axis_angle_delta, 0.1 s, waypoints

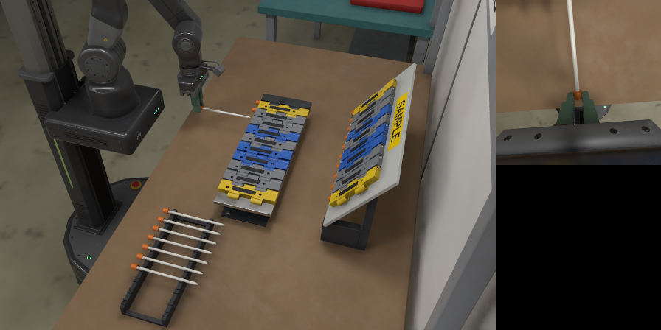R 348 6 73, 6 0 -100, 0 -100 0, 12. Base. Camera 862 -1085 1009, -22 67 -70, 95 30 -1

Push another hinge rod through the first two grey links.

position: 3.6 0.0 0.0; rotation: -0.63 0.77 -0.06 0.2; gripper: 0.0
base: 0.0 0.0 0.0
